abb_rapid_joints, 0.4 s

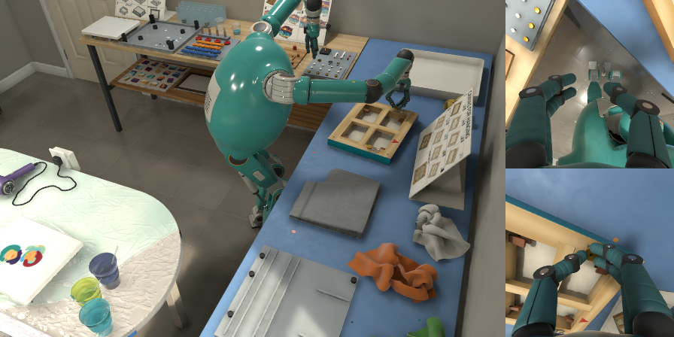R joints 101 39 -66 64 -97 92 -118, 621 -117 865, 0 0 -100, 96 -30 0, 5, tips 0 -12 145, 12 8 146, -12 13 146. L joints 122 71 -57 136 -56 97 7, 293 138 1052, 0 1 -100, -1 -100 -1, 40, tips 0 29 146, 12 -28 147, -12 -28 147. Torso joints 414. Base. Camera -265 -1660 2027, 9 74 -67, 98 -19 -7
T_ROB_R: MoveAbsJ [101.1,39.4,-65.8,63.5,-96.7,92.2,-117.7], vmax, fine, tool0;
T_ROB_R: g_MoveTo 5.2;
T_ROB_R: Set_thumb [0.0,-11.7,144.8];
T_ROB_R: Set_index [11.5,8.2,146.2];
T_ROB_R: Set_middle [-11.5,13.1,146.4];
T_ROB_L: MoveAbsJ [122.0,70.8,-57.1,136.1,-56.2,96.8,7.2], vmax, fine, tool0;
T_ROB_L: g_MoveTo 39.9;
T_ROB_L: Set_thumb [0.0,29.1,145.7];
T_ROB_L: Set_index [11.5,-27.9,146.6];
T_ROB_L: Set_middle [-11.5,-27.9,146.6];
Set_torso [414.4];
Set_base [0.0,0.0,0.0];

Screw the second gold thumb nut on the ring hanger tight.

T_ROB_R: MoveAbsJ [100.1,38.1,-64.0,62.3,-98.5,93.3,-63.5], vmax, fine, tool0;
T_ROB_R: g_MoveTo 0.0;
T_ROB_R: Set_thumb [0.0,-6.9,143.3];
T_ROB_R: Set_index [11.5,6.1,145.2];
T_ROB_R: Set_middle [-11.5,8.7,145.3];
T_ROB_L: MoveAbsJ [121.9,70.8,-57.2,136.1,-56.3,96.7,7.1], vmax, fine, tool0;
T_ROB_L: g_MoveTo 40.4;
T_ROB_L: Set_thumb [0.0,29.0,145.7];
T_ROB_L: Set_index [11.5,-27.6,147.0];
T_ROB_L: Set_middle [-11.5,-27.6,147.0];
Set_base [-0.1,-0.1,0.0];
